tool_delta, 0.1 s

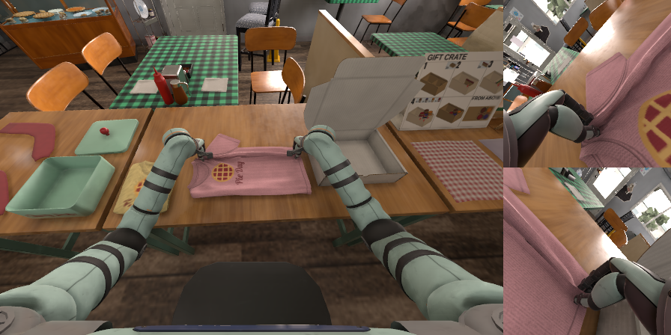R 179 529 435, 0 100 0, -3 0 100, 3, tips 13 27 105, 18 42 105, 4 42 106. L -195 529 422, 0 100 0, 3 0 -100, 1, tips 13 -27 105, 18 -40 105, 4 -42 106. Base. Head 0 47. Camera 543, 0 82 57, 100 0 0

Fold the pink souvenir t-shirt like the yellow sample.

R500501503500500500497t502525491i498487494m501494496 L500500504500500500499t504464483i497521488m501512493 B500500500
